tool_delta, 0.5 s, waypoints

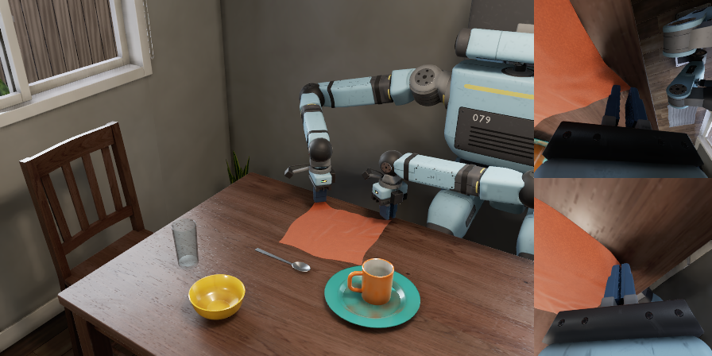R 145 904 1555, 1 100 0, -16 0 99, 1. L 348 905 1449, 0 100 0, 92 0 40, 12. Camera 939, -1 47 88, 100 3 0

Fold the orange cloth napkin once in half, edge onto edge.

R491500503500500500499 L501505511500500499520
